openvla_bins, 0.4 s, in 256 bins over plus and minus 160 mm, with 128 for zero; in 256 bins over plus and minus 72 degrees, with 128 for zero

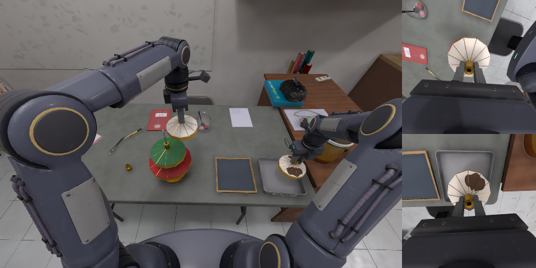R 425 122 730, 0 67 75, 100 -2 2, 21. L -71 -59 585, 0 66 75, 18 74 -65, 20. Base. Camera 802, 0 -66 -75

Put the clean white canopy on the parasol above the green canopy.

128 128 128 128 128 128 0 74 127 135 128 128 128 0 128 128 128
